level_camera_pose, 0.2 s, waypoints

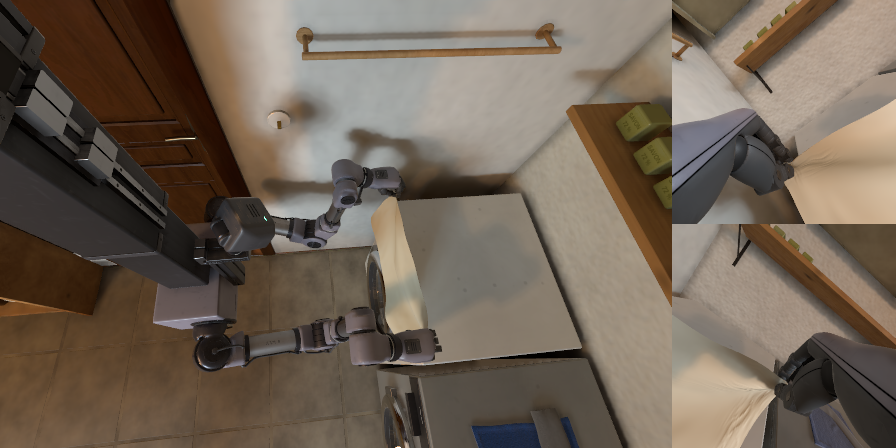R 290 886 58, 50 87 5, 86 -50 8, 0, tips 17 45 121, 21 57 125, 5 46 125, -11 54 120, -28 49 109. L 247 882 520, 50 87 5, -86 50 -8, 0, tips 14 -39 123, 21 -49 125, 5 -48 124, -11 -47 122, -28 -49 110. Base. Camera 1896, 4 91 42, 100 -4 0
R573721265550587505586450508000t500500500i500500500m500500500r500500500l500500500 L562721380550587505414550492000t500500500i500500500m500500500r500500500l500500500 B500500500

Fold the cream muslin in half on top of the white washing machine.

R592728266543590504590457508000t503530482i498479491m500489493r500499500 L581727382543590504410543492001t506465480i498524487m500510495 B501500499
